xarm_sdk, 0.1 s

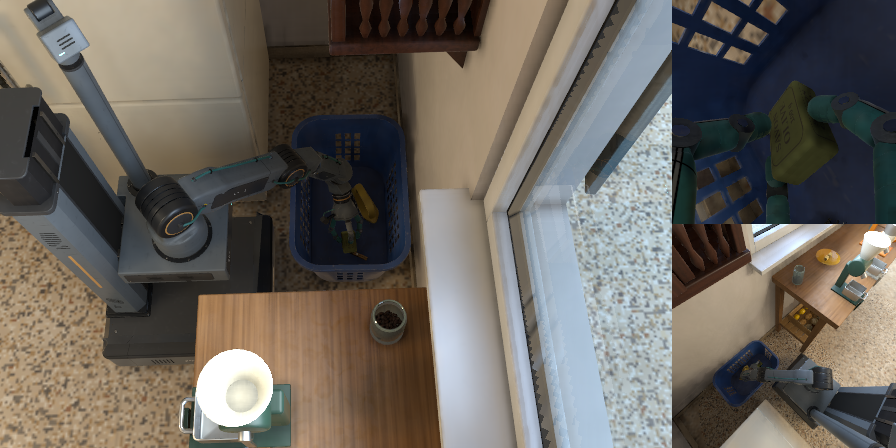R 525 169 110, 14 -61 -78, -20 75 -63, 38, tips 0 -19 142, 30 11 145, -29 9 145. Camera 480 -730 2212, 0 41 -91, 100 -3 -1
arm.set_servo_cartesian([525.1, 169.0, 110.5, -140.9, -0.9, -166.0])
arm.set_gripper_position(228)
arm.move_thumb(0.0, -19.1, 141.6)
arm.move_index(30.0, 10.8, 145.3)
arm.move_middle(-28.6, 9.1, 144.7)

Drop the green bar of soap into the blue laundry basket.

arm.set_servo_cartesian([523.9, 171.7, 102.1, -141.6, -0.1, -165.2])
arm.set_gripper_position(139)
arm.move_thumb(0.0, -18.3, 140.9)
arm.move_index(10.0, 6.3, 138.3)
arm.move_middle(-9.2, 5.0, 137.7)
